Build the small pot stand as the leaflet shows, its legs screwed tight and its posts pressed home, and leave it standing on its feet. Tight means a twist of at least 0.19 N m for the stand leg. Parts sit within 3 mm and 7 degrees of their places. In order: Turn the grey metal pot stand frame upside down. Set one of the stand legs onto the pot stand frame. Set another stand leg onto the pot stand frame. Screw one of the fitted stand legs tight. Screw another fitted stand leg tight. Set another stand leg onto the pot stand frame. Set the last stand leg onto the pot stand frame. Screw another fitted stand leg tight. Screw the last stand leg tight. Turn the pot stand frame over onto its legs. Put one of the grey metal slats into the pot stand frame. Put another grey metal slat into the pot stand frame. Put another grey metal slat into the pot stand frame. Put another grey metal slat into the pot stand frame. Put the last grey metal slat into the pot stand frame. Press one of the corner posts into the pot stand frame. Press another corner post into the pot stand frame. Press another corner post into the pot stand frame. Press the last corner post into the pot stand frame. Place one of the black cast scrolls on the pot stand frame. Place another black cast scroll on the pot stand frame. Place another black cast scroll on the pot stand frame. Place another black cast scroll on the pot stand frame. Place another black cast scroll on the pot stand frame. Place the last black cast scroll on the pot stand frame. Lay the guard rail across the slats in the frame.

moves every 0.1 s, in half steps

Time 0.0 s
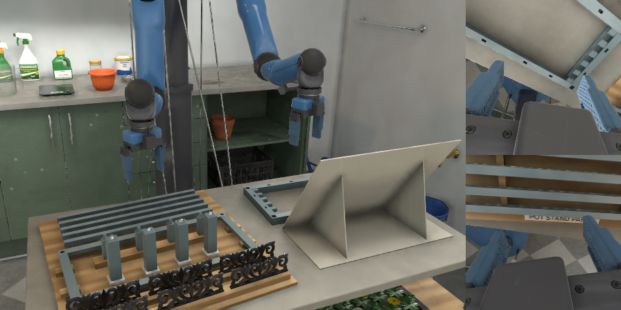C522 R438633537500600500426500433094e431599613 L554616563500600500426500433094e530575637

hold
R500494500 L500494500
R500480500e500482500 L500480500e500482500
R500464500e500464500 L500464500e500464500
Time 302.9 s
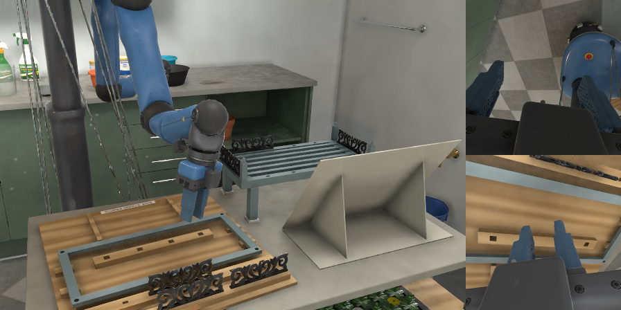C522 R478630470483598488441480422028e449595544 L407654745475597505567521429094e379607675

R488518463507560489500
R488516466507560489500
R492514468508560491500
R494512471506562492500
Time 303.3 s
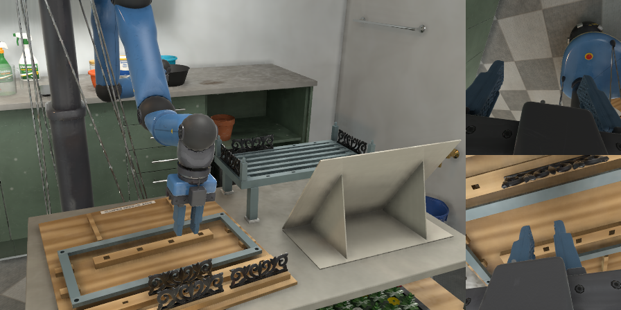C522 R475634461488599502408490462028e449588533 L407654745475597505567521429094e379607675

R494512474506562492500
R492512478506560492500
R493510479506560492500
R495510478505562493500
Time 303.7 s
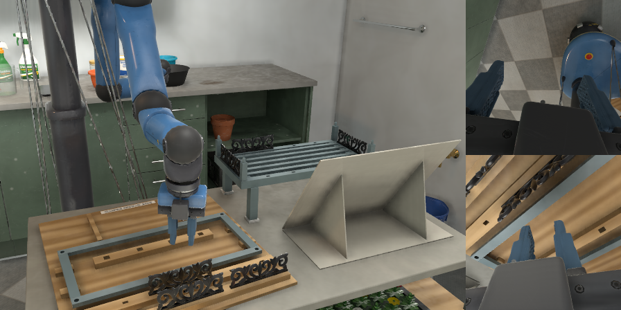C522 R474637456497599511400496508028e448583525 L407654745475597505567521429094e379607675

R495510478505562493500
R496508480505562493500
R498506478505562493500
R499508477503562495500
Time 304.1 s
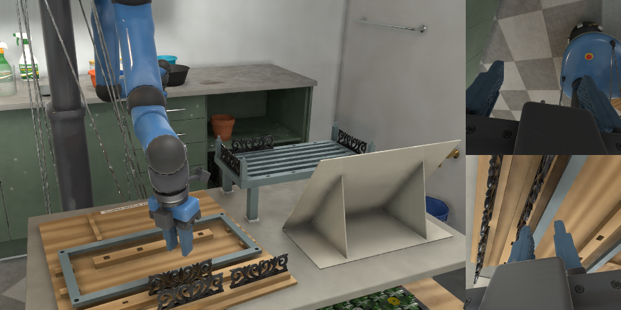C522 R473639451508599514416499554028e446579520 L407654745475597505567521429094e379607675

R498508476503562495500
R498508478503558495500
R499506480503554495500
R497504484502540496500
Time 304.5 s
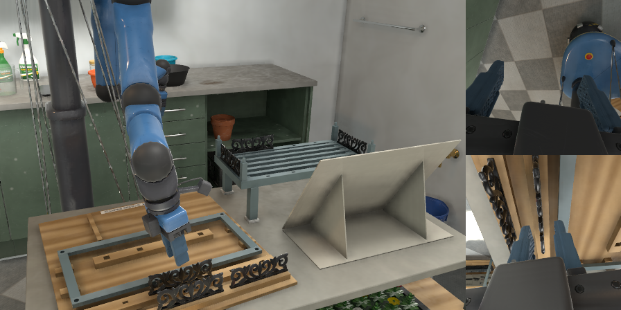C522 R472641446517598512446500584028e443576517 L407654745475597505567521429094e379607675

R500502490502526496500
R499502496500514497500
hold
R500500500
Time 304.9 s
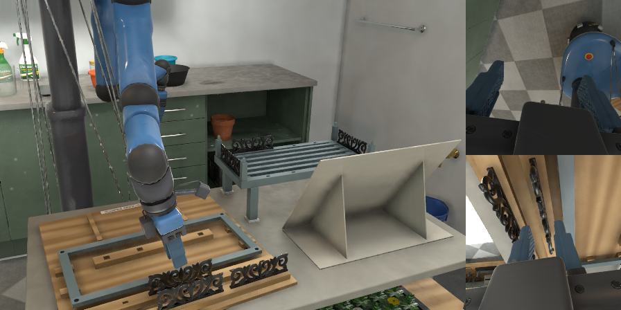C522 R472641445520597510454500589028e442576517 L407654745475597505567521429094e379607675

hold
R501500502
R503508503
R504518505
R505530503
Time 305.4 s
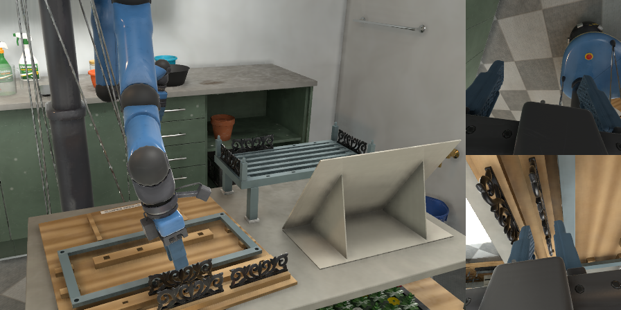C522 R473643446520597510453500588028e442577517 L407654745475597505567521429094e379607675

R507536505501498502472
R507530505
R504520505
R501508502
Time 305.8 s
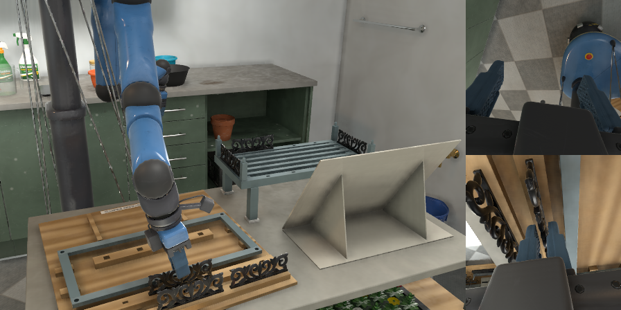C522 R474650447519598511452499588007e443575516 L407654745475597505567521429094e379607675

hold
hold
hold
hold
hold
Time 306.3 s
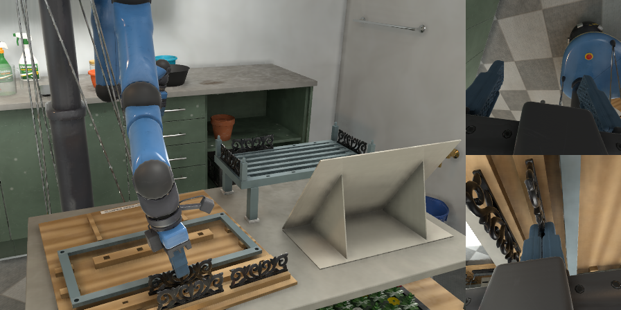C522 R474650447519598511453500588006e443575516 L407654745475597505567521429094e379607675

R500490500
R503478503
R517464514499502498500
R535454530497502497500
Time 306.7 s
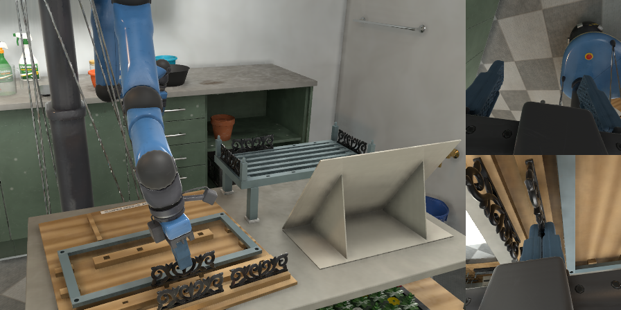C522 R476645448519598510453500588006e444578519 L407654745475597505567521429094e379607675

R556452552499502496500
R571456574499504496500
R577462587499504496500
R579464593499504496500
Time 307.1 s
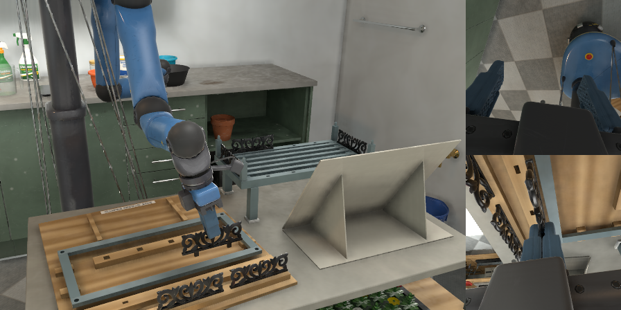C522 R492635466523597507456504590006e447589532 L407654745475597505567521429094e379607675

R577464594499502496500
R574464597499502496500
R573464598
R574464600
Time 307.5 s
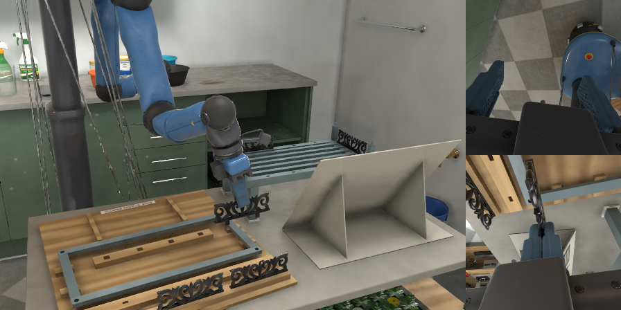C522 R508627487525597506457506590006e451595545 L407654745475597505567521429094e379607675

R574466600502502499500
R573470601
R571470602502502499500
R569472603
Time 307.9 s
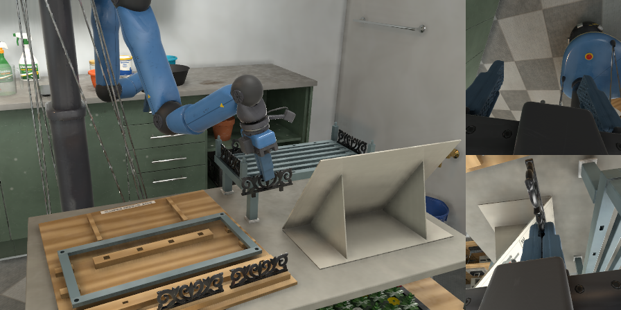C522 R524620510525597506459506591006e456597555 L407654745475597505567521429094e379607675

R569474603500502500500
R569476606
R565480607503502500500
R562484607
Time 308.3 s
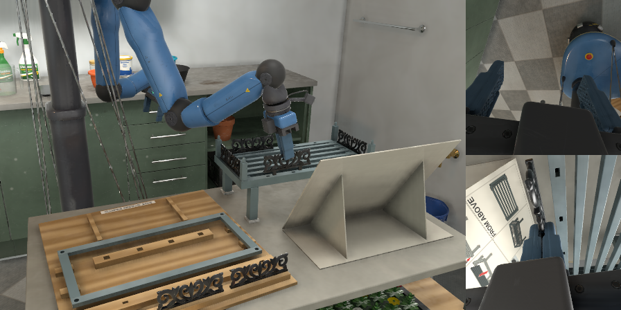C522 R539615533525597506460505592006e462597563 L407654745475597505567521429094e379607675

R559488607
R555492610503500500500
R547494614
R542492618503502503500
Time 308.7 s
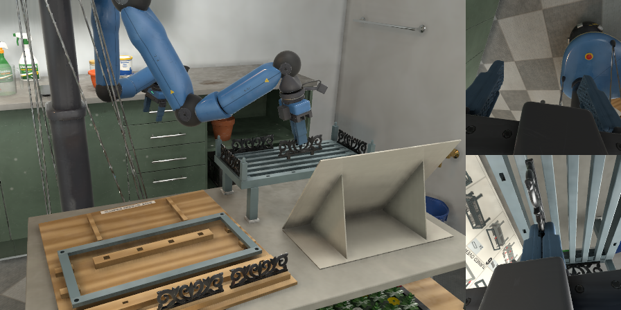C522 R551614559524597507461503592006e468596571 L407654745475597505567521429094e379607675

R538494622
R533496625503500503500
R526496626
R518498623503500503500
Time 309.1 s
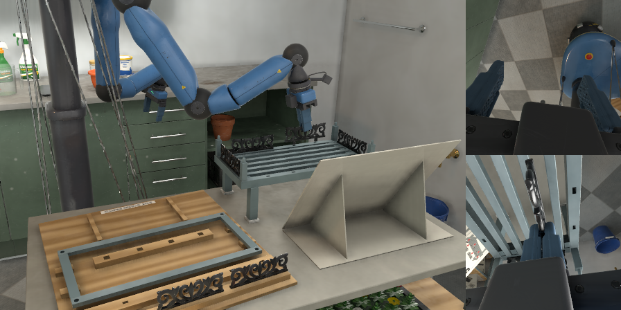C522 R558613587521597507461502592006e474594582 L407654745475597505567521429094e379607675

R510508600
R506518573
R502520540
R501518514501500502500
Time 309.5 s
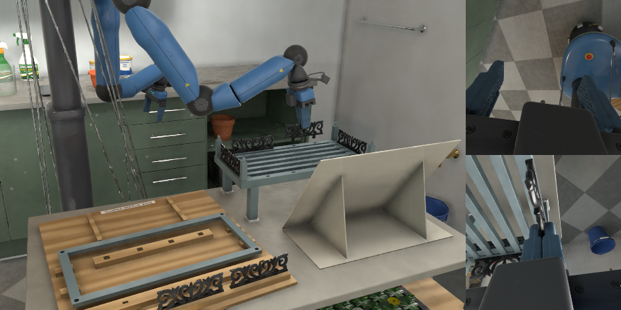C522 R559617601520598508461501592006e475593588 L407654746475597505567521429094e379607675

R498510501
R499502498
hold
hold
hold
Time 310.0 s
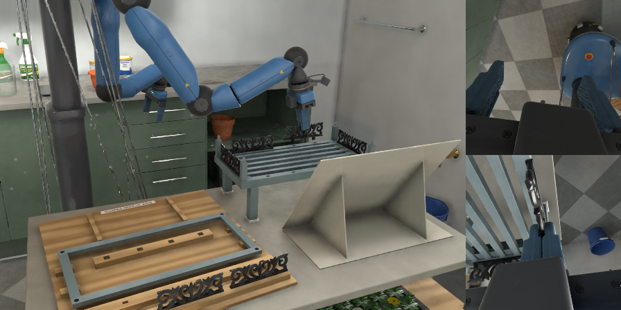C522 R559618601520598508461500592006e474593588 L407654745475597505567521429094e379607675

hold
hold
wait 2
R500498497
R502500493502500499500
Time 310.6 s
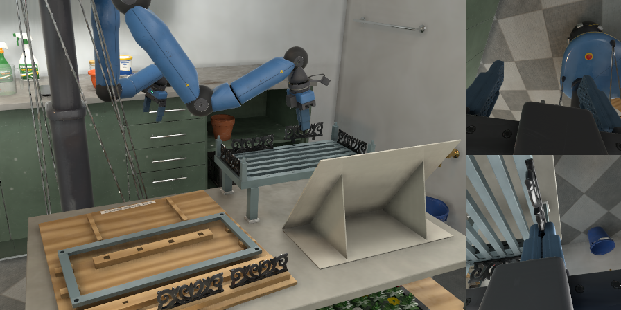C522 R559618600520598508461500592006e474593588 L407654745475597505567521429094e379607675

R502502490
R504502489
R504502492
R503502495
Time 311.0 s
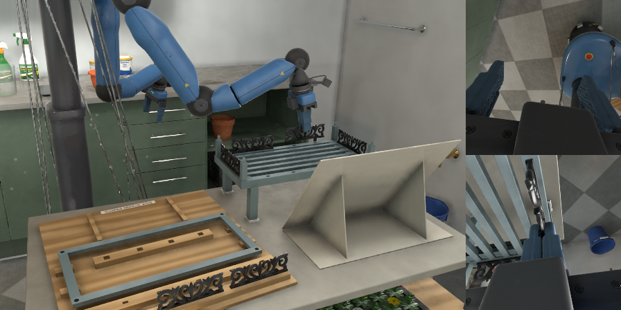C522 R560618598520598509461500592006e475593587 L407654745475597505567521429094e379607675

R502504499
R500504500
R500504500
R499506498
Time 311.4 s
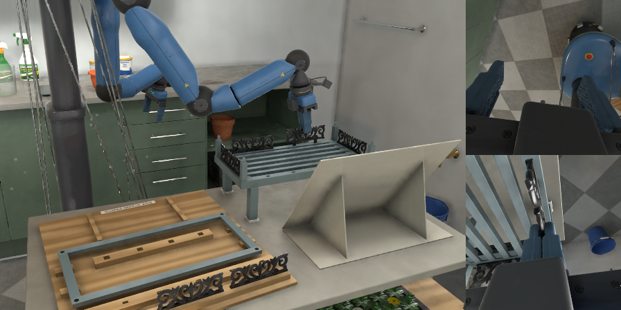C522 R560620598520598509461500592006e474593587 L407654745475597505567521429094e379607675

R499508498
R499508498
R502510499
R502508499
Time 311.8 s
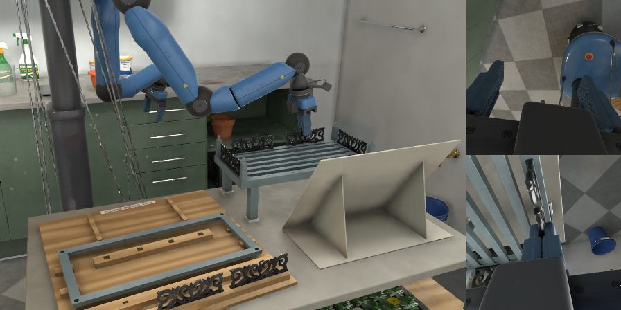C522 R560622598520598509461499592006e474594587 L407654746475597505567521429094e379607675

R499506498
hold
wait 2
R502500499500500500516
hold
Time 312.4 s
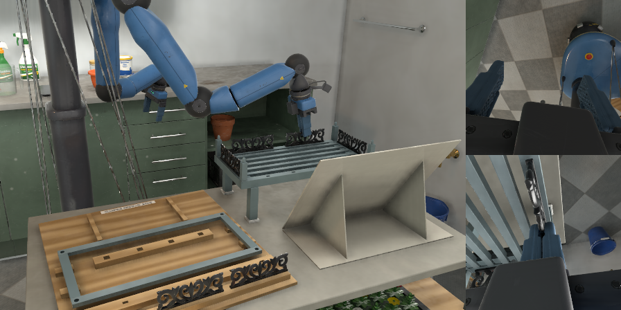C522 R560623598520598509461499592006e474594587 L407654745475597505567521429094e379607675

hold
R500500500499498498500
hold
R499496498500500500500
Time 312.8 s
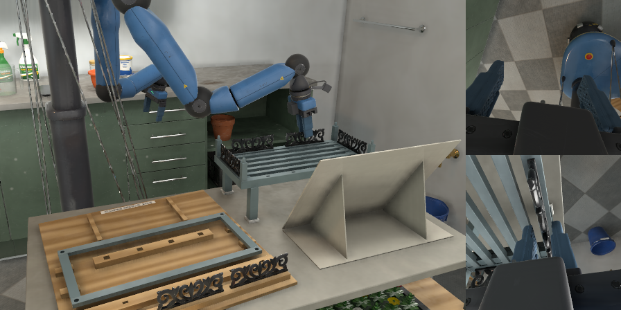C522 R560623598521597509461500592022e473594587 L407654745475597505567521429094e379607675

R496482493500498500500
R493468482497492497506
R491454458494482492500
R490446431491470489500
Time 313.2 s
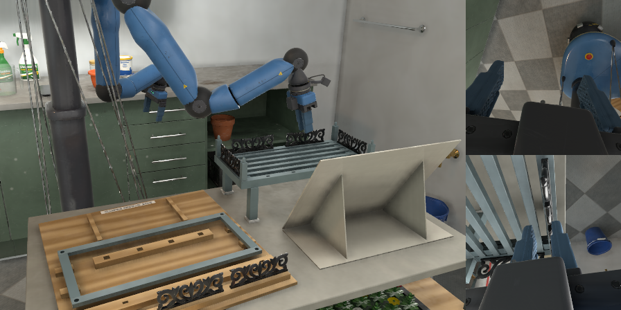C522 R559616593523597508454503589022e473594585 L407654746475597505567521429094e379607675

R488454406487456487500
R485466393481448487500
R480480387477444491500
R475490388476444493500
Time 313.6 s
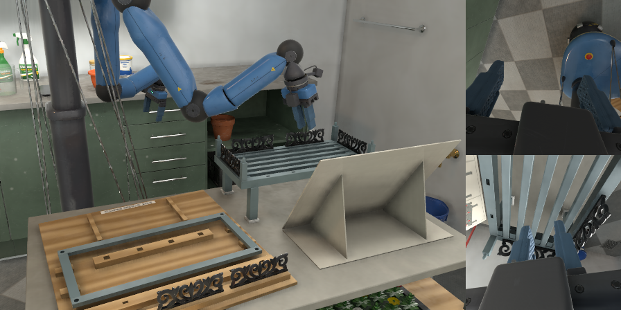C522 R555608570529596505426519564028e471595577 L407654745475597505567521429094e379607675

R471500389476444496500
R465506389474444500500
R461512390474442503500
R459518391477442506500
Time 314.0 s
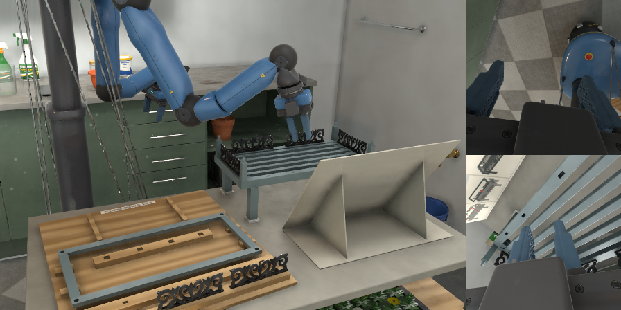C522 R548609545529596501407528522028e468596568 L407654745475597505567521429094e379607675

R456526393478444508500
R455530395479442509500
R451532396482442512500
R446530397485442513500
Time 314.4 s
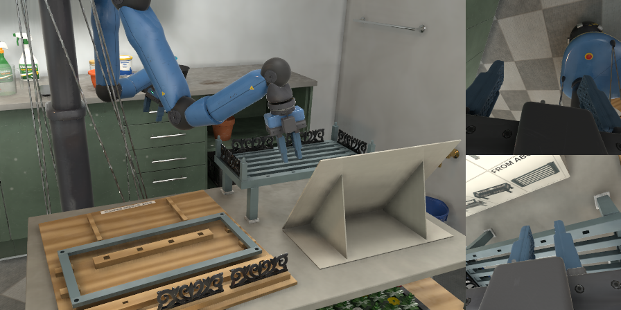C522 R539615525523597498404523482028e464595560 L407654745475597505567521429094e379607675

R443530399486442511500
R443530399487440513500
R442532398489440515500
R440532399490440516500
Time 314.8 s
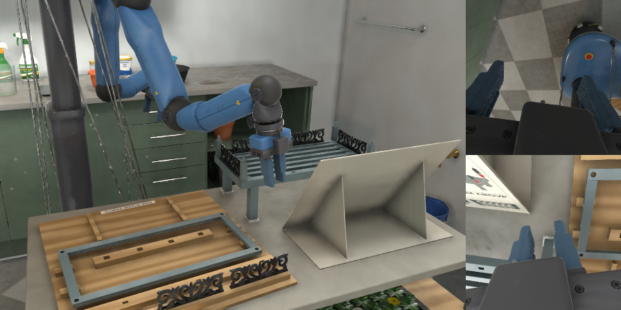C522 R525623499514599497424509435028e462593551 L407654745475597505567521429094e379607675

R439532400491440515500
R436530400494440515500
R432522401496442517500
R430514405497442515500
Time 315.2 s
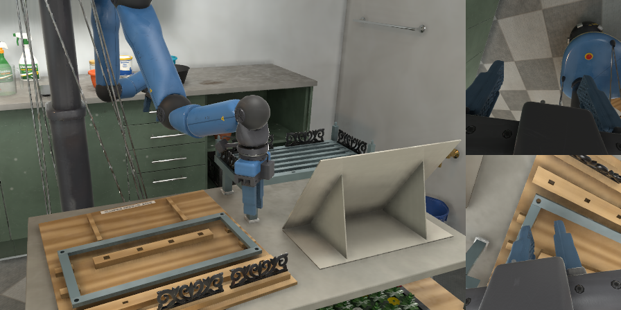C522 R511629477503600497461499408028e461588539 L407654745475597505567521429094e379607675

R431508407497440515500
R433502405498440517500
R433494402498440517500
R433486402498442520500
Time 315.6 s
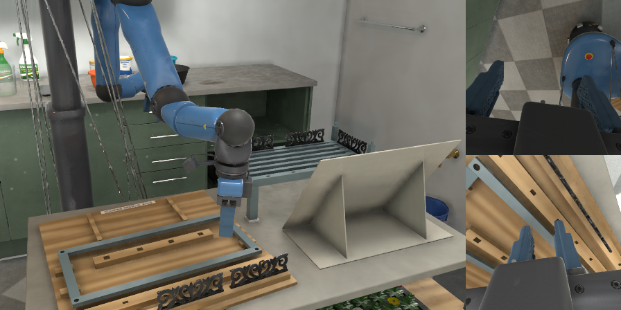C522 R495630455492600496506497400028e459579526 L407654745475597505567521429094e379607675

R438476406498444520500
R449468415498448517500
R462470438499462514500
R475478461498476510500
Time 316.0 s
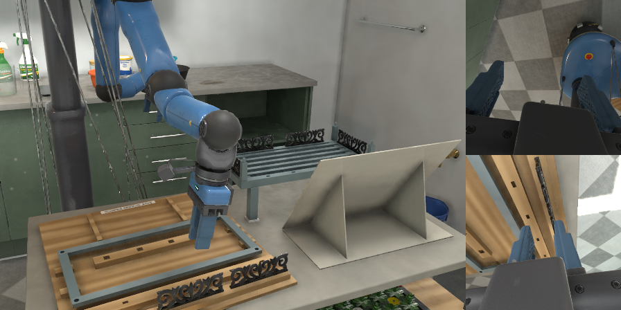C522 R483625438482598491542500409028e459566515 L407654745475597505567521429094e379607675

R489488480498488504500
R499496496498496501500
R503500500
hold
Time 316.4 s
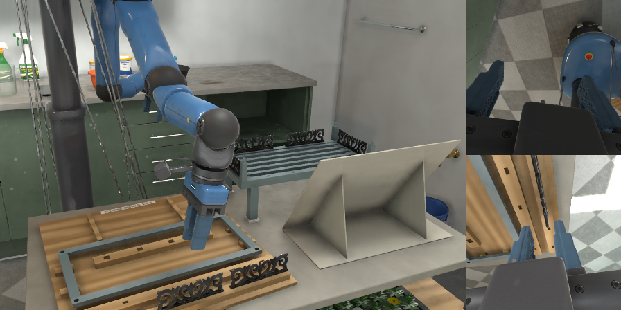C522 R482624435480597490547500412028e459565514 L407654745475597505567521429094e379607675

hold
R500508500e500508500 L500510500e500510500
R500524500e500524500 L500526500e500526500
R500540500e500536500 L500540500e500538500
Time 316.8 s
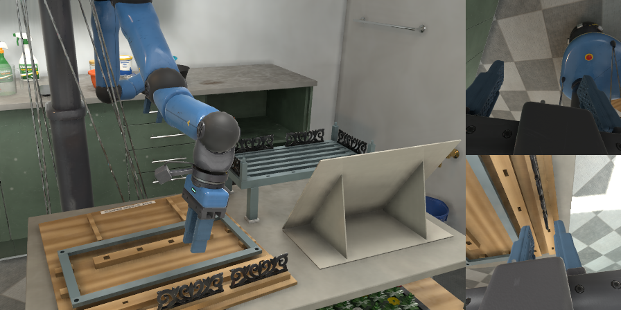C522 R482627435480597489547500412028e459567513 L407657745475597505567521429094e379609675

R500548500e500540500 L500548500e499540498
R500546500e500538500 L500546500e499540498
R500540500e500538500 L500540500e500540500
R500536500e500538500 L500536500e500540500
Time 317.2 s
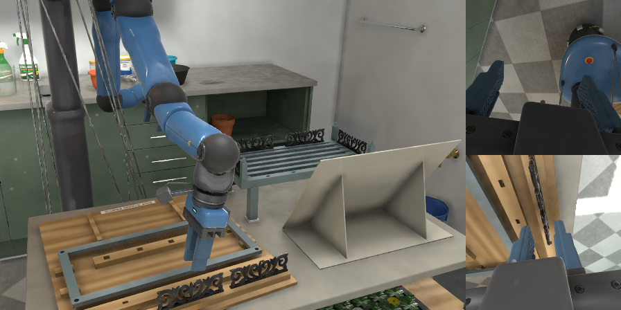C522 R482637435480597489547500412028e459576513 L407667745475597505567521429094e379618675

R500528500e500540500 L500528500e500540500
R500514500e500528500 L500514500e500526500
hold
hold
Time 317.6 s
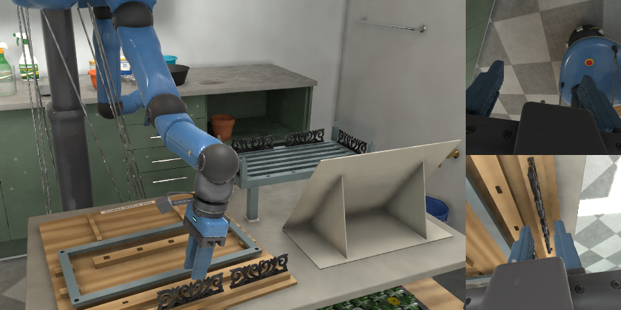C522 R482641435480597489547500412028e459581513 L407671745475597505567521429094e379624675

R498500501
hold
hold
R497508500
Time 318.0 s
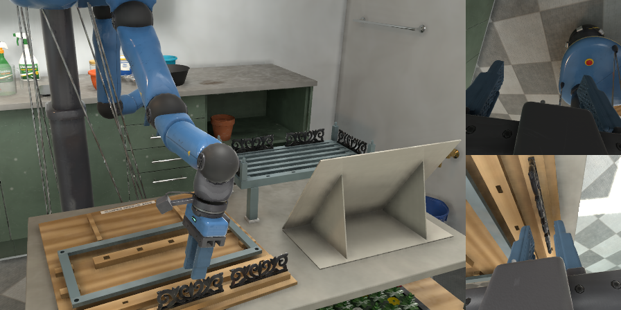C522 R482641435480597489547500412028e459581514 L407671745475597505567521429094e379624675

R497520500
R494532499
R490538498502500499472
R492532496
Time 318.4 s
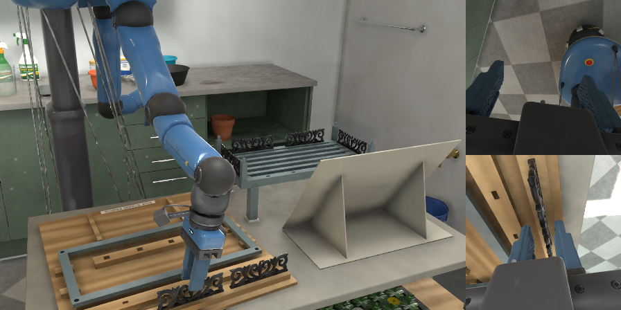C522 R480648435481598490547501412028e459581513 L407671745475597505567521429094e379624675

R495520497500500500500
R499508498
R500502500
hold
hold
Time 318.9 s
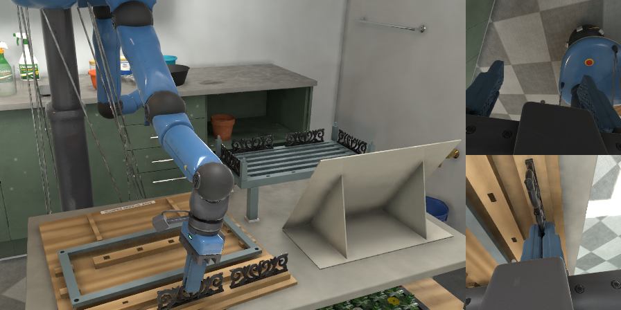C522 R480650434481598490547500412006e459579512 L407671745475597505567521429094e379624675

hold
hold
R500490500
R499476498
R503450495496504498500
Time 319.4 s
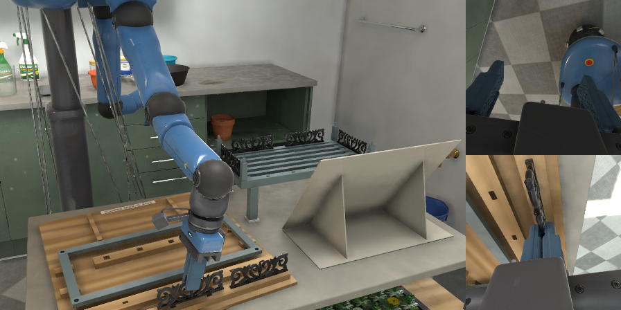C522 R480648434481598490547500412006e458580512 L407671745475597505567521429094e379624675

R509424492490506498500
R520404489485510494500 L498500501
R530392489480514491500
R544390497478514489500
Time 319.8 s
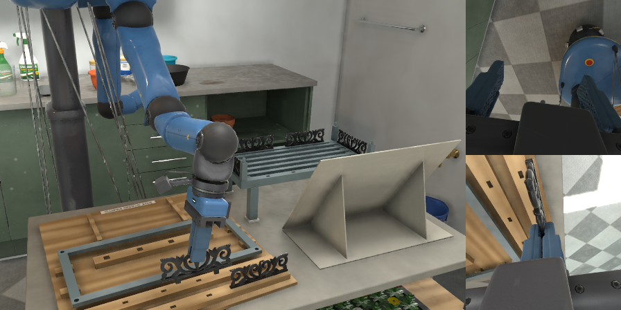C522 R484627432484597480540488409006e459583515 L407671745475597505567521429094e379624675

R554394510480510488500
R565400519483508486500
R576406526484506484500
R585414534487502485500
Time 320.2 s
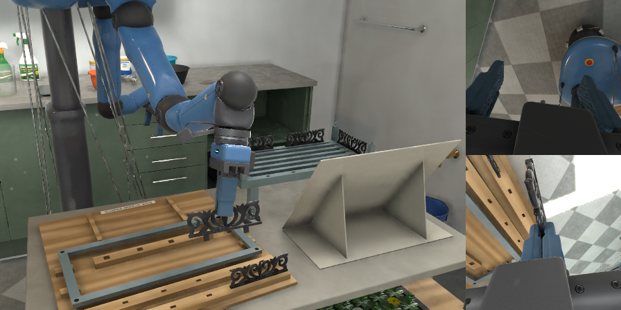C522 R498605436493594467532471410006e465583518 L407671745475597505567521429094e379624675

R591424542490498485500
R596434548493496485500
R596442553496496485500
R595448559497494487500
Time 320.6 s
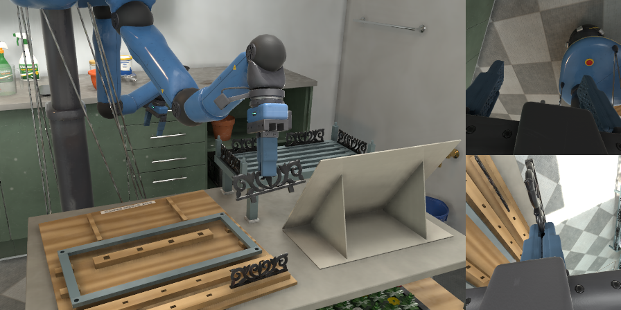C522 R519590446504592461529462412006e475579522 L407671745475597505567521429094e379624675

R595454565498492488500
R591458570501492489500
R589460574502492490500
R589468580504490492500
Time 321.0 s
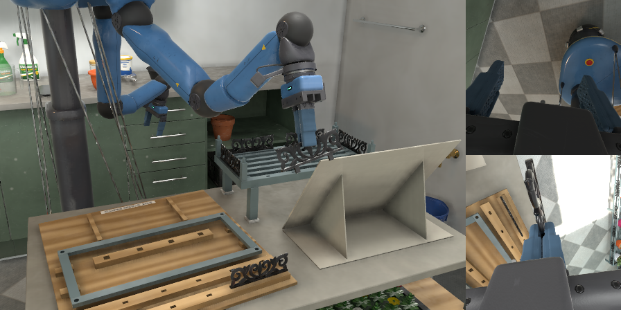C522 R540580462514591462531459414006e485575528 L407671745475597505567521429094e379624675

R590474584505490491500
R588480585508492494500
R586486589507492496500
R582492593509490498500
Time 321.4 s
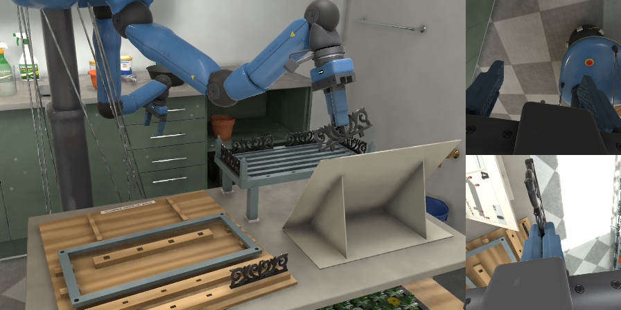C522 R560576481521592468535462414006e495570536 L407671745475597505567521429094e379624675

R576500596510492500500
R570508601511494501500
R564518606511494504500
R556526609512494508500
